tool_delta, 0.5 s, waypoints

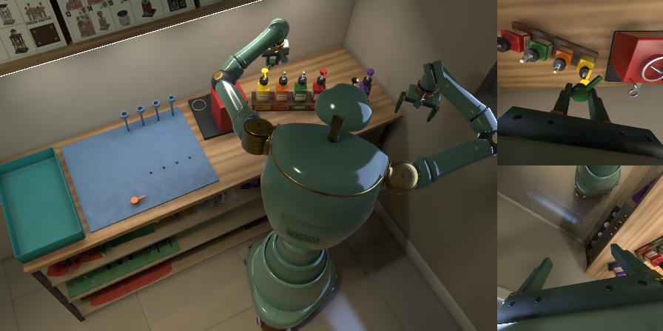R 663 1265 1086, 0 100 0, -95 0 32, 110. L 153 1342 1418, -3 98 20, -99 0 -15, 30. Base. Camera 2451, 3 83 55, 100 -4 0

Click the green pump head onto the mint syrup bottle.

R500500500 L494374548492500464470 B500500500
